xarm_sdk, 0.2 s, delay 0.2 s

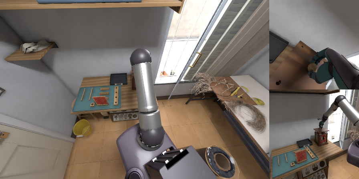R 681 -301 283, 0 0 -100, 89 -46 0, 22, tips 15 28 124, 24 64 125, 6 66 125, -10 43 56, -22 42 51. Camera 11 117 912, 54 -28 -79, -46 -89 0
arm.set_servo_cartesian([681.1, -301.0, 283.0, -179.9, 0.3, 62.3])
arm.set_gripper_position(192)
arm.move_thumb(14.8, 28.3, 123.7)
arm.move_index(24.2, 64.3, 125.0)
arm.move_middle(6.3, 65.6, 125.2)
arm.move_ring(-9.8, 42.7, 55.6)
arm.move_little(-22.1, 41.8, 50.8)

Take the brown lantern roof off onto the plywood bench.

arm.set_servo_cartesian([629.9, -256.1, 297.4, -179.9, 0.3, 62.4])
arm.set_gripper_position(63)
arm.move_thumb(18.8, 53.3, 114.7)
arm.move_index(21.8, 51.2, 120.7)
arm.move_middle(5.3, 51.6, 119.2)
arm.move_ring(-10.2, 42.3, 55.9)
arm.move_little(-21.5, 41.2, 50.9)
